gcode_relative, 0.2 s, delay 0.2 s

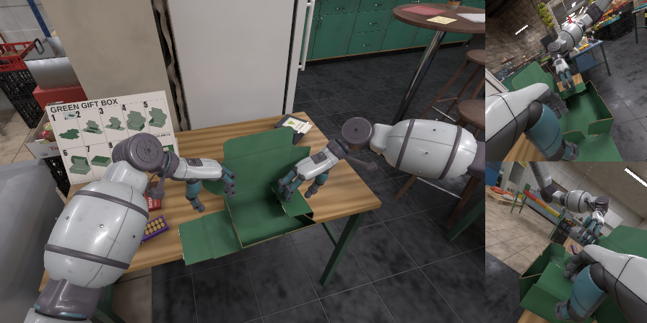R 693 -101 878, 1 26 -97, -2 97 26, 56, tips 22 19 153, 30 96 155, 6 96 155. L 695 164 949, -4 -15 -99, -23 96 -13, 67, tips 21 -14 153, 30 -102 155, 5 -102 155. Base. Camera 243 205 1505, 71 -20 -68, -28 -96 -1

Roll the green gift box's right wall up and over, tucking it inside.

T1 G91 G1 X0.0 Y0.0 Z0.0 A0.0 B0.0 C0.0 S60.0
T2 G91 G1 X-5.8 Y1.4 Z-1.2 A-4.9 B3.9 C4.3 S100.5
T2 M100 (thumb) -0.1 6.8 0.1
T2 M100 (index) 0.0 -7.7 0.1
T2 M100 (middle) 0.0 -7.2 0.1
